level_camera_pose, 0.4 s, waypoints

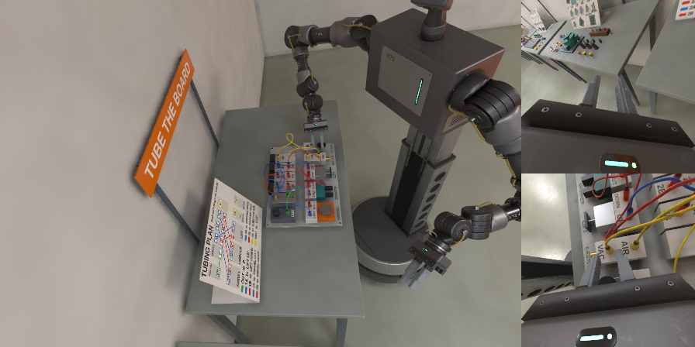R 79 1130 1047, 2 78 -63, -100 5 2, 28. L 272 997 330, -67 45 -59, -28 59 76, 28. Base. Camera 2083, -14 77 62, 98 18 0
R520782512502578437400505502028 L568749332433545441472559576028 B500500500

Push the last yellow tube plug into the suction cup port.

R508777527516594469401516498028
